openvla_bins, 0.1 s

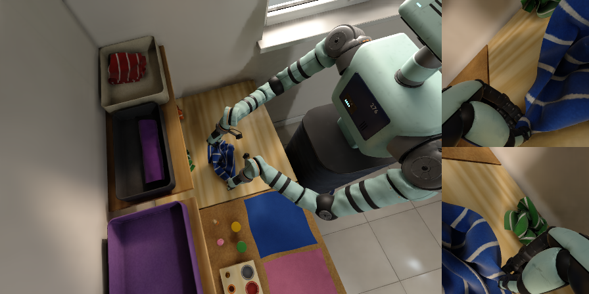R -27 -8 969, 7 40 92, -91 40 -10, 0, tips 13 31 105, 18 42 105, 3 42 106. L 62 182 947, 7 40 91, 89 -44 13, 2, tips 14 -33 102, 17 -48 104, 3 -48 104. Base. Camera 955, -7 -40 -92

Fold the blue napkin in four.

128 128 128 128 128 128 0 128 128 128 128 128 128 128 128 128 128 128 127 128 128 128 0 128 128 128 128 128 128 128 128 128 128 128 128
